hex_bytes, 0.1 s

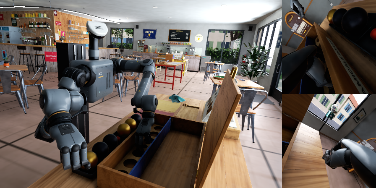R -152 339 416, 15 97 -19, 60 -24 -76, 0, tips 37 63 103, 25 43 64, 6 40 65, -13 37 60. L 40 465 762, 19 98 -9, 40 0 92, 63, tips 17 -4 124, 27 -83 125, 6 -83 125, -13 -42 57. Base. Camera 495, 1 26 97, 100 -6 0

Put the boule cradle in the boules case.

800800800800800800FFF8008008008008008008008008008008008008008008008008008005008008147FF8007EA8008007ED802800800800800800800
